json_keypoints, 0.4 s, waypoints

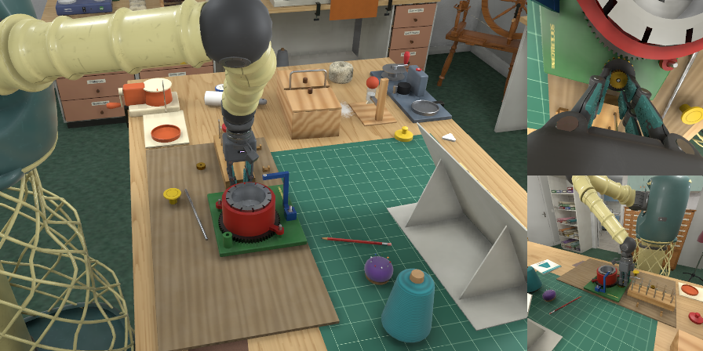R 603 -187 66, 0 0 -100, -98 18 0, 24. Base. Camera 218 -1276 919, 31 75 -58, 92 -38 0
{"arm": {"points": [602.7, -187.5, 185.7, 624.2, -191.4, 65.7, 581.1, -183.5, 65.7]}, "base": [0.0, 0.0, 0.000]}

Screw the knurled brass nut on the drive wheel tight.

{"arm": {"points": [605.6, -188.1, 185.4, 621.8, -195.0, 65.4, 589.4, -181.0, 65.4]}}
